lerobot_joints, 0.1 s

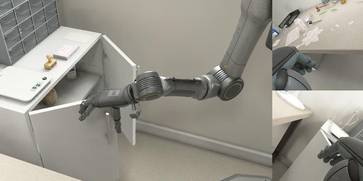R joints 2 6 110 -27 -72 40, 575 -388 783, 19 -16 -97, 76 -60 25, 114, tips 18 -13 147, 25 124 148, 5 125 149, -15 125 145, -33 123 122. L joints 34 14 98 10 -94 11, 729 266 945, 0 0 -100, -100 0 0, 114, tips 18 13 147, 25 -124 148, 5 -124 149, -15 -125 145, -33 -123 122. Torso joints 780. Camera 789 361 1540, -33 -71 -62, -91 42 1
{"right_j1.pos": 2.0, "right_j2.pos": 5.9, "right_j3.pos": 110.1, "right_j4.pos": -26.9, "right_j5.pos": -71.7, "right_j6.pos": 40.1, "right_grip.pos": 100, "right_thumb_x.pos": 17.8, "right_thumb_y.pos": -12.6, "right_thumb_z.pos": 147.0, "right_index_x.pos": 25.1, "right_index_y.pos": 124.1, "right_index_z.pos": 148.4, "right_middle_x.pos": 4.7, "right_middle_y.pos": 124.7, "right_middle_z.pos": 149.1, "right_ring_x.pos": -14.9, "right_ring_y.pos": 125.1, "right_ring_z.pos": 144.7, "right_little_x.pos": -33.4, "right_little_y.pos": 123.0, "right_little_z.pos": 122.4, "left_j1.pos": 34.4, "left_j2.pos": 13.8, "left_j3.pos": 98.3, "left_j4.pos": 10.2, "left_j5.pos": -94.4, "left_j6.pos": 11.0, "left_grip.pos": 100, "left_thumb_x.pos": 17.9, "left_thumb_y.pos": 12.6, "left_thumb_z.pos": 147.0, "left_index_x.pos": 25.1, "left_index_y.pos": -124.1, "left_index_z.pos": 148.4, "left_middle_x.pos": 4.8, "left_middle_y.pos": -124.5, "left_middle_z.pos": 149.1, "left_ring_x.pos": -14.9, "left_ring_y.pos": -125.3, "left_ring_z.pos": 144.6, "left_little_x.pos": -33.4, "left_little_y.pos": -123.0, "left_little_z.pos": 122.4, "t1.pos": 780.0}

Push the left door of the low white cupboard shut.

{"right_j1.pos": 4.8, "right_j2.pos": 1.7, "right_j3.pos": 102.8, "right_j4.pos": -37.5, "right_j5.pos": -72.4, "right_j6.pos": 50.0, "right_grip.pos": 100, "right_thumb_x.pos": 17.7, "right_thumb_y.pos": -12.6, "right_thumb_z.pos": 147.0, "right_index_x.pos": 25.1, "right_index_y.pos": 124.1, "right_index_z.pos": 148.4, "right_middle_x.pos": 4.7, "right_middle_y.pos": 124.6, "right_middle_z.pos": 149.1, "right_ring_x.pos": -14.9, "right_ring_y.pos": 125.1, "right_ring_z.pos": 144.7, "right_little_x.pos": -33.4, "right_little_y.pos": 122.9, "right_little_z.pos": 122.4, "left_j1.pos": 34.4, "left_j2.pos": 13.9, "left_j3.pos": 98.4, "left_j4.pos": 10.3, "left_j5.pos": -94.4, "left_j6.pos": 11.1, "left_grip.pos": 100, "left_thumb_x.pos": 17.9, "left_thumb_y.pos": 12.6, "left_thumb_z.pos": 147.0, "left_index_x.pos": 25.1, "left_index_y.pos": -124.1, "left_index_z.pos": 148.4, "left_middle_x.pos": 4.8, "left_middle_y.pos": -124.5, "left_middle_z.pos": 149.1, "left_ring_x.pos": -15.0, "left_ring_y.pos": -125.3, "left_ring_z.pos": 144.6, "left_little_x.pos": -33.4, "left_little_y.pos": -123.0, "left_little_z.pos": 122.4, "t1.pos": 780.0}
